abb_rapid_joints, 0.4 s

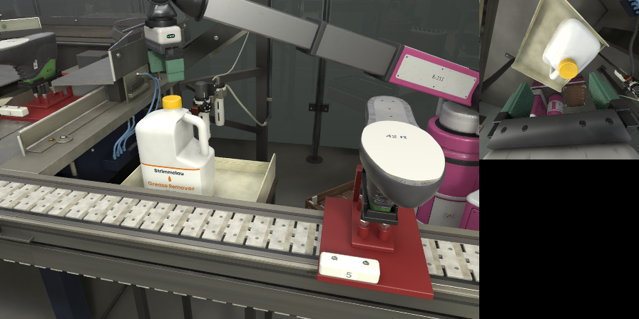R joints -78 110 225 268 0 -109 166, 145 954 1080, 0 0 -100, 100 3 0, 94. Camera -725 1260 1322, 77 -44 -47, -51 -86 -2
MoveAbsJ [-77.8,109.5,225.2,268.1,0.2,-109.5,166.0], vmax, fine, tool0;
g_MoveTo 94.0;

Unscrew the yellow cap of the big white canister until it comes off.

MoveAbsJ [-76.6,107.1,214.6,256.9,0.0,-107.1,165.9], vmax, fine, tool0;
g_MoveTo 80.0;
